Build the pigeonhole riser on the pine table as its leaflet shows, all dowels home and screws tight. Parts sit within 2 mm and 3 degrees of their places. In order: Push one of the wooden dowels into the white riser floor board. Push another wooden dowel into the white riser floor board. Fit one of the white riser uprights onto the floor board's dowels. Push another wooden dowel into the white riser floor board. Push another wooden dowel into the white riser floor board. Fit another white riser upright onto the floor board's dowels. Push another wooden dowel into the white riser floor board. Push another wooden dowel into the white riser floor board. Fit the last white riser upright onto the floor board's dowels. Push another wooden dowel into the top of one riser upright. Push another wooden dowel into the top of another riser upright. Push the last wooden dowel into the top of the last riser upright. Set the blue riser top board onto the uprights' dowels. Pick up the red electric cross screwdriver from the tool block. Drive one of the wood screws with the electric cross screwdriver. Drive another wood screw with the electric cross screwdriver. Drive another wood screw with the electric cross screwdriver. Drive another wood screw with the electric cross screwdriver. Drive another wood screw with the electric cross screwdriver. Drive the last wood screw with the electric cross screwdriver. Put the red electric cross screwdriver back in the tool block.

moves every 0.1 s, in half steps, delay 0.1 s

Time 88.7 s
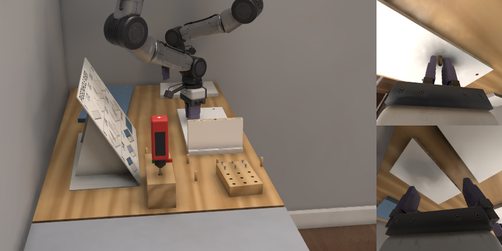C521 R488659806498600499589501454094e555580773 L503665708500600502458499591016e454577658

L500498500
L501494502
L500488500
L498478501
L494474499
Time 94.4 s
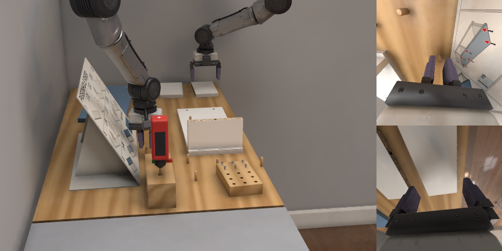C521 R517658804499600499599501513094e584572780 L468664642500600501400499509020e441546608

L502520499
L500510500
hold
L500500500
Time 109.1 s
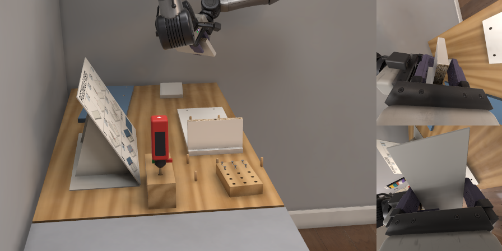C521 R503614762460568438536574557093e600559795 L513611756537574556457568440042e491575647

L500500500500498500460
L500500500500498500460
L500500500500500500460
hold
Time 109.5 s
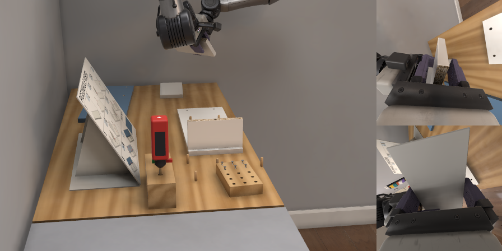C521 R503614762460568438536574557093e600559795 L514611756537574557457568440042e491575647

hold
L500500500500500500468
L500500500
hold
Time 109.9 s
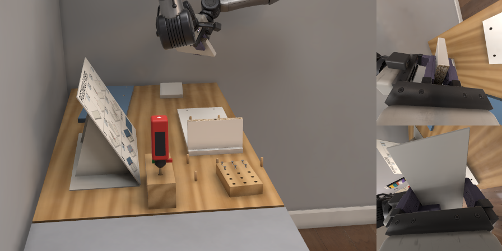C521 R503614762460568438536574557093e600559795 L514611756537574557457568440016e491575647

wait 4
R500498500500500500514
hold
hold
hold
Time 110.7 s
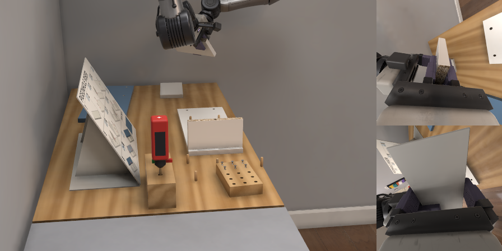C521 R502614762460568438536574557094e600559795 L513611756537574556457568440016e491575647

R501498504
R505494509
R505492509e501486530
Re491478556
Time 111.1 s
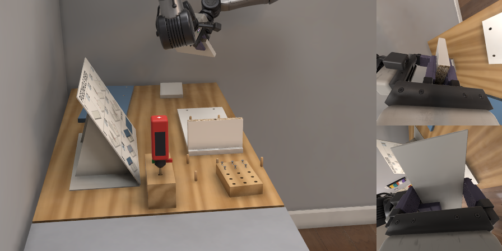C521 R503613763460568438536574557094e600558796 L513611756537574556457567440016e491575647

Re482472570
Re477470571
Re474470567
Re471472564
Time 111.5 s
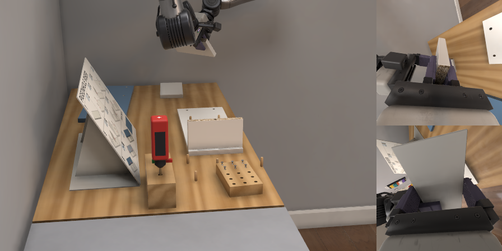C521 R503613763460568438536574557094e597553809 L513611756537574556457568440016e491575647

Re469472558
Re468474553
Re466474550
R501500502e465476546
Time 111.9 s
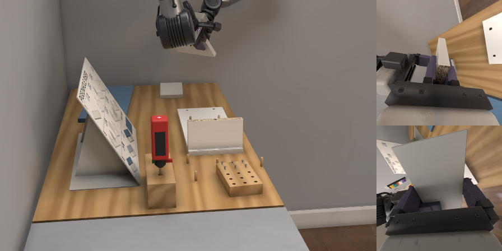C521 R503613763460568438536574557094e591547821 L514611756537574556457568440016e491575647

Re465476543
Re464478539
Re462478535
Re462478533
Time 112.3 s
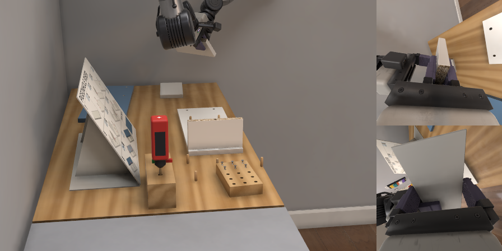C521 R503613763460568438536574557094e584543830 L513611756537574556457568440016e491575647

Re461480531
Re461482528
hold
hold
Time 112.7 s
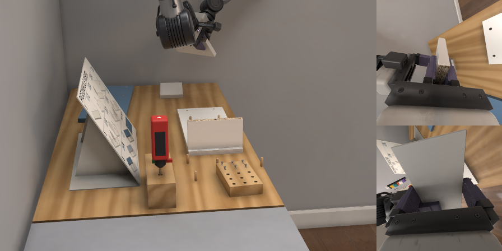C521 R503613763460568438536574557094e579540834 L514611756537574556457568440016e491575647

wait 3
R496500498 L493502495
R492498493 L487506487
R488494484 L476510470
R486490476 L472514455
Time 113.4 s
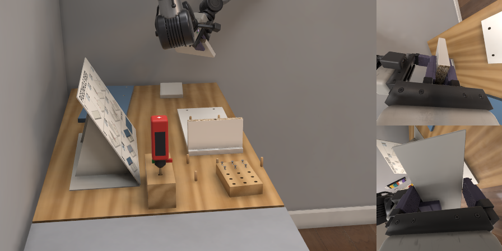C521 R503613763460568438536574557094e578540834 L512612755537574556457567440016e490575646

R481490469 L467520445
R472490468502500499460 L468524444498498501500
R453490466508502491460 L481530444491492502500
R441492467513506484460 L499538444481484505500
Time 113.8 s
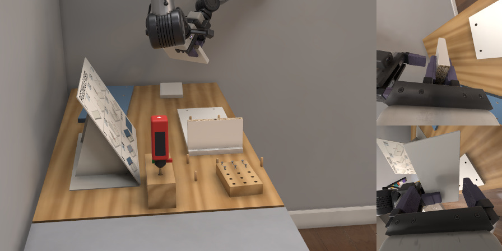C521 R498611757460568438536573557094e577545831 L506615744537574556457567439016e484572637

R457496478510506487500 L521548443471474508500
R484498492 L538554445462464510500
R501500502502500499460 L549558446457460511500
R501500502500500500460 L546560446456460512500
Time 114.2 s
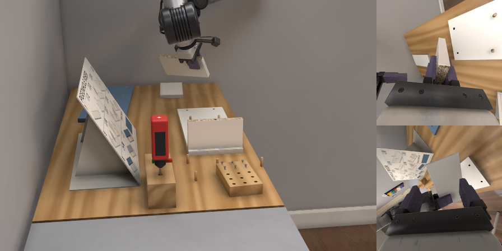C521 R490610752465575444544566561076e570553825 L509625733524585546467552421016e498566631

R500500500500500500460 L544560442456462512500
R500500500500500500460 L548558442456462512500e597460538
R500500500500500500460 L548554444457462511500
R500500500500500500460 L543548448462466510500
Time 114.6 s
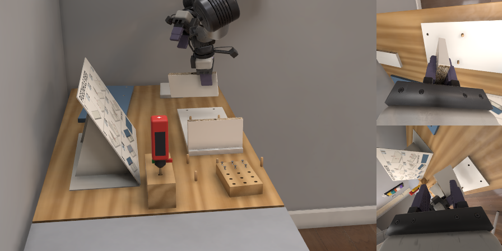C521 R490610753465575444544566561040e570553825 L518638721507597521489522403016e522558636

R500500500 L536534461471474508500
L524520476481484505500
L510510490491492502500
hold
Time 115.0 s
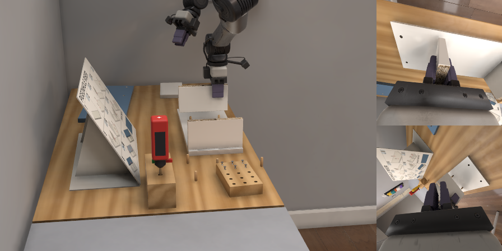C521 R490610753465575444544566561004e570553825 L525646712499600501508501400016e533553644

hold
L500498500
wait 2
R459500484510504487500
R421500468520506474500e396554462
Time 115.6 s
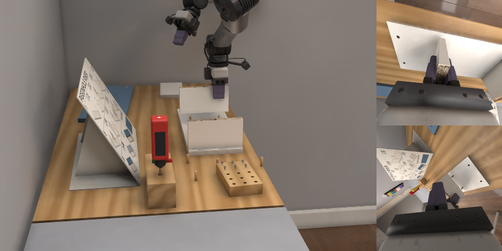C521 R490610753465575444544566561000e570553825 L525647712499600499509500400016e533553645

R414498453526508469500e374558447
R447500450530510466500e388548438
R491502433530510466500e413546429
R519504421528510468500e432544421
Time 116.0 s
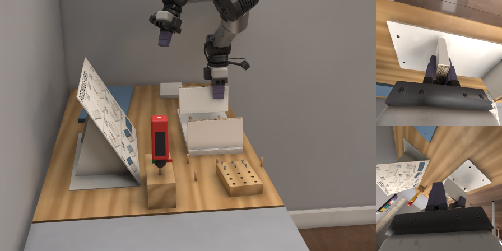C521 R477610745480589459559544567000e548564816 L525647712499600499509500400016e533553645

R545516416527510466500e453542412
R557530417528510465500e467538406
R560548417528510465500e476534402
R556560423527510466500
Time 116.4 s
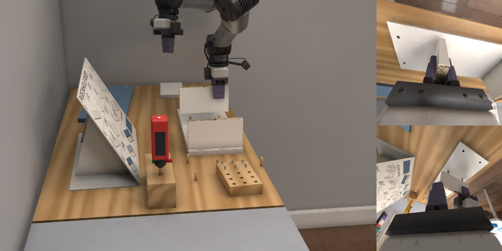C521 R482612730498597476571519568000e537572798 L525647712499600499509499400016e533553645

R552568431525508467500
R547564437523508471500
R534550453518506478500
R522530470512504486500
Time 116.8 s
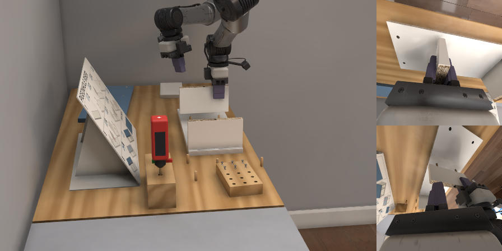C521 R495626713523597496576485563000e534578778 L525647712499600499509499400016e533553645

R510514487505502493500
hold
R500500500500500500500
hold
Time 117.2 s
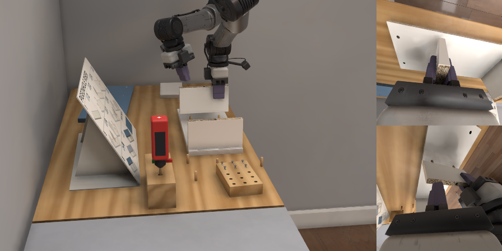C521 R498630709529596501576476561000e533578771 L525647712499600499509500400016e533553645

R500500500
hold
L500500500
R500504500 L503504500498500501500e492508499
R500510500 L504510502e486514498
R501518502 L501512502500502503500e483514498
R503524500 L500510500e482512496
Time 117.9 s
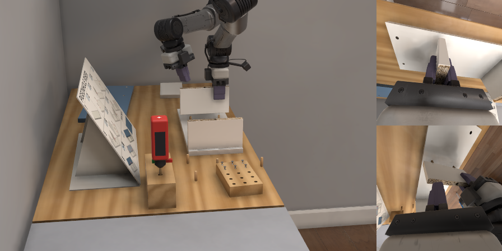C521 R498631709529596501576476561000e533579771 L526648712499600499509499400016e531554645

R502528499 L500512500e484510500
R500528497 L500514500
R500520500 L501510502
R501512502
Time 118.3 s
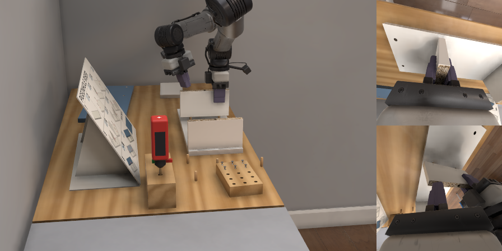C521 R498637708529596501576476561000e534578770 L526651712498600499508499400016e528557645

hold
R500502500
hold
hold
hold
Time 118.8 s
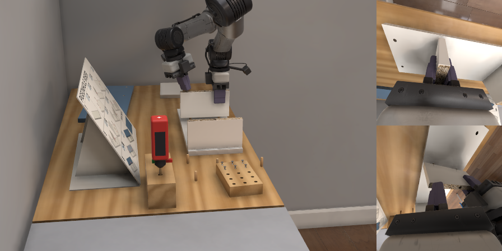C521 R498638708529596501576476561000e534578770 L526651712498600499508499400016e528557645

hold
hold
R500498503
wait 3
R500504500
R500506500 L498502501
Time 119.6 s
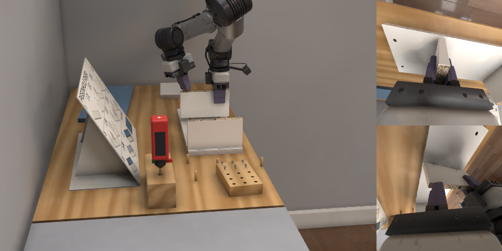C521 R498638709529596501576476561000e534578770 L526651712498600499508499400016e528557645

R500512500 L498504501
R500518500e493500501 L498510501
R501522502 L500518500500500500500
R504526502 L502524499
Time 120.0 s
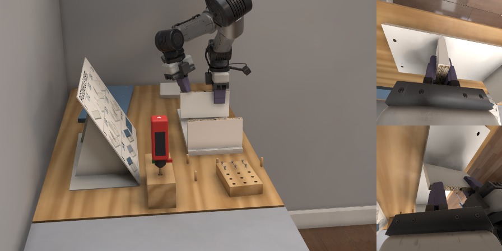C521 R498640709529596501576476561000e533578770 L526652712499600499508499400016e528557645

R505528503 L500530497
R504532505 L500534497
R505532506 L500534497
R508530507 L499532496
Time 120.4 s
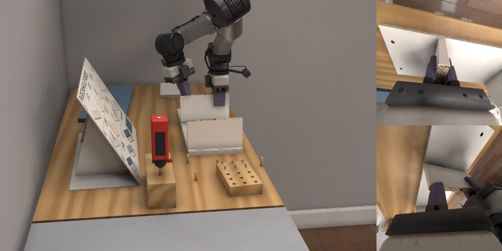C521 R498643708529596501576477561000e533578769 L526654712499600499508499400016e527558646

R509528508 L501530494
R509528508 L499530493
hold
L501528494
R505516506 L500520497
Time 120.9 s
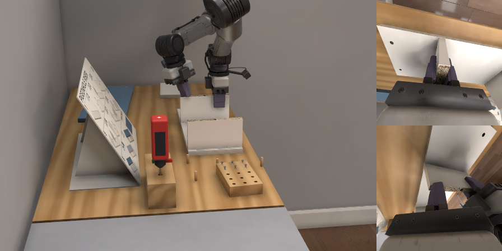C521 R498644708528596501576477561000e533578769 L526655712499600499508499400016e527558647

R504508505 L502510499
R504506505 L500508500
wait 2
R502502503
R502494503
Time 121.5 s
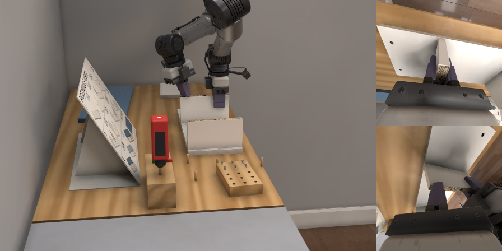C521 R498644708529596501576477561000e533579769 L526655712499600499508499400016e528558647

R501480502
R500466500 L501506502500500503518
R500470500
R501480502 L500506503
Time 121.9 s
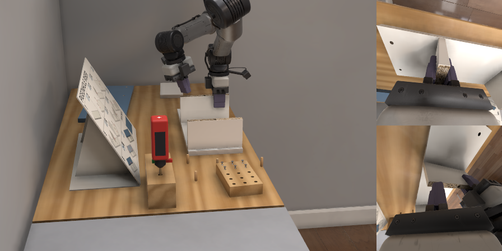C521 R498640708529596501576477561000e534579770 L526655712499600499508499400016e528558647

R501492502
hold
L499500498500500500500
hold
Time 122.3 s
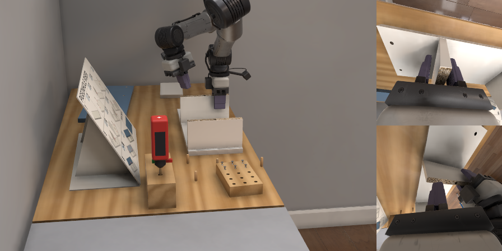C521 R498637709529596501576476561000e534579770 L526656713498600499508499400034e527558647

hold
hold
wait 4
R493506513500504500540 L502490499
R485510532501512502540e499498524 L502476499
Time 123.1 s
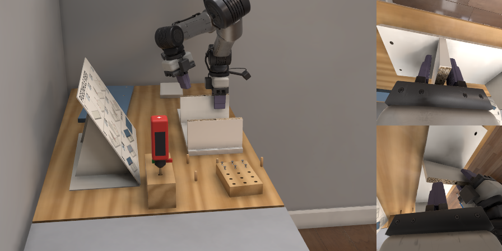C521 R498637709529596501576476560000e534579770 L526655712498600499508499400034e527558647

R472514561504522505540e502496542 L503454500
R462518584503530508540e510494551 L502438499500500500496
R453524601505536509540e512492557 L495422481500502500500
R449530609505538509540 L486416460500506500500e508460435
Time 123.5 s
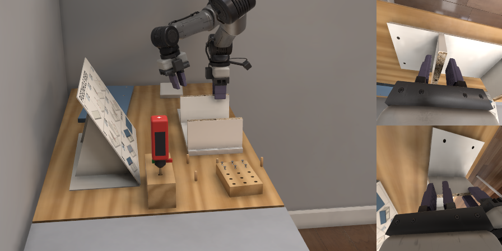C521 R492640723526597498586478546021e535578778 L526645712498600499508499400034e531554643

R444528610505538509540 L475422433500508500506e493458417
R446522612505538509540 L470436414500510500500e480454406
R448522612505540509540 L465456398498512501500e461456399
R448522612506538511540 L464472390498512501500e420472390
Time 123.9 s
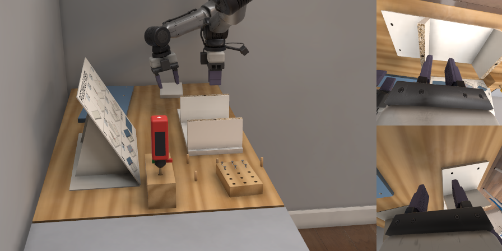C521 R481646746519598495597483519057e536576789 L521629697499600499502499400030e530545627

R447524613506538511532 L461486386500510500500e370488384
R446524612505538509500 L459496384500510500500e338492391
R446524612505538509500 L459502384500512500500e337480410
R450524611506538511500 L461506383500512500500e349468428
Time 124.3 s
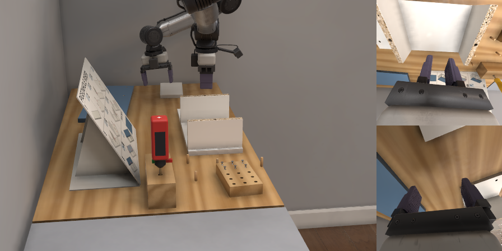C521 R470651769511599495599489491093e535573796 L513627674498600499494499400030e506541604

R450522608506540511500 L464508380499510498500e360460442
R449520604505538509500 L464512383499510498500e374460460
R450520601505536509500 L468528398499510498500e401470479
R455520594505534509500 L473550414500512500500e438486493
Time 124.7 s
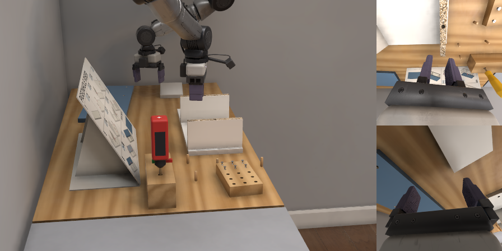C521 R459656792503600496593496464094e530571799 L505629649498600499486499401030e476533592

R470516575505526506500 L481576434500512500500e474510505
R480510549504516505500 L482594445499510498500e495530517
R492506522 L484604457499510498500e508544527
R498502507501502502500 L486600463500510500500e512546531
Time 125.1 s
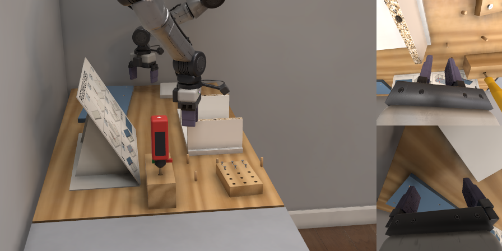C521 R454659806498600499586501448094e522568800 L500646636499600499479499402030e468535593

R499500498 L492576473500508500500
L492546483
L497520492
L498506497
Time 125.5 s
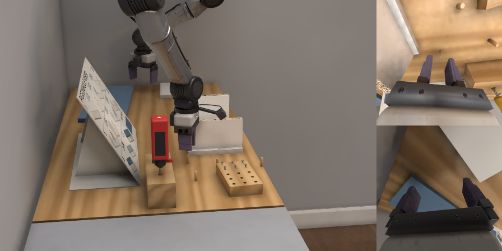C521 R453659806498600499585501448094e521568800 L498660631499600499474499403030e471542598

hold
hold
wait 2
L500506500
L502514499
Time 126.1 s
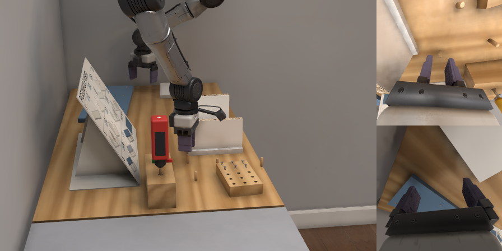C521 R453659806498600499586501448094e521568800 L498660631499600499474499403030e471543598

L502526499
L503532498
L502528499
L502520499
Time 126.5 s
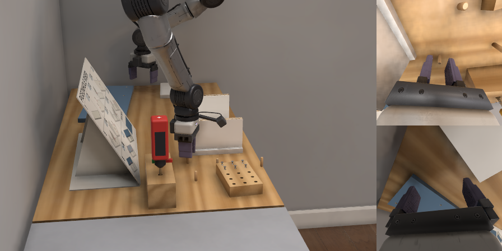C521 R453659806498600499586501448094e521568800 L499665630499600499474499403030e473546601

hold
hold
L499500498
L499500498500502500470
hold
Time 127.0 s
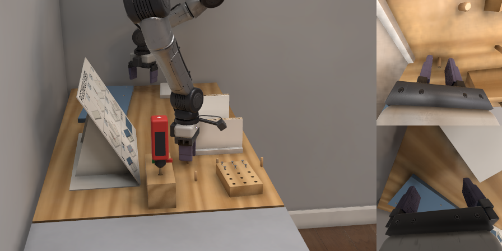C521 R453659806498600499586501448094e521568800 L499667630499600499474499403030e474547602

hold
hold
hold
hold
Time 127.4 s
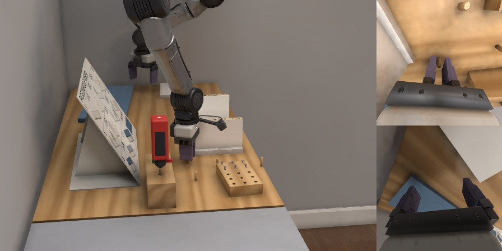C521 R453659806498600499586501448094e521568800 L499667630499600499473499404012e474547602

hold
hold
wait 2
L501484502
L501464507
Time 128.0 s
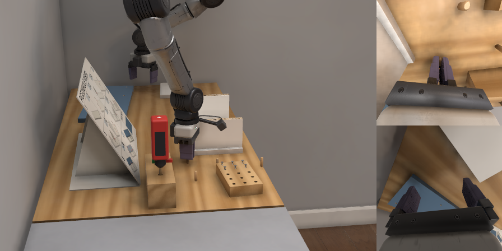C521 R453659806498600499586501448094e521568800 L499667630499600499473499404006e474547602

L499434521e472466471
L498410540e462458469
L498396550
L499398554
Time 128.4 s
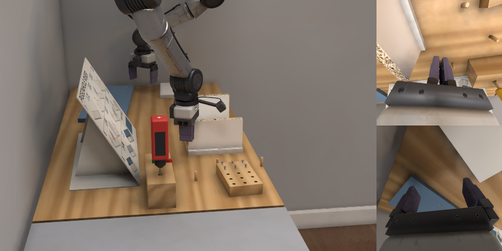C521 R453659806498600499586501448094e522568800 L498652636499600499473499404006e469541597

L498418565
L498438581
L500464600e507534522
L500482612e517556538
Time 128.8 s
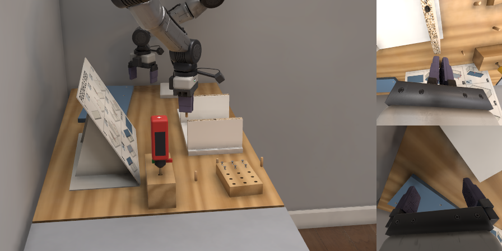C521 R453659806498600499586501448094e522568800 L498636650499600499473499404006e466536594

L496494621
L494498622
L496498623
L500498625
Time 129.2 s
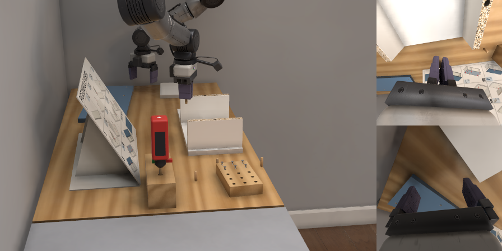C521 R453659806498600499586501448094e522568800 L498634675499600499473499404006e471549604

L500498622e527570583
L497500619e521566588
L495498619e522562595
L499498621e524556601
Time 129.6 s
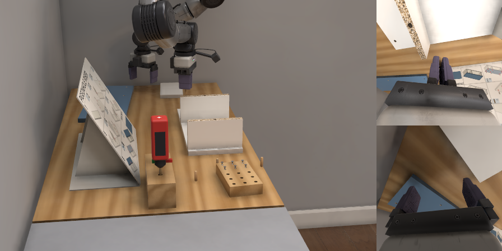C521 R453659806498600499586501448094e522568800 L498634697498600499473499404006e477564621

L497510619e521548604
L494528612e515540603
L495552593e508532593
L498570575e503524584
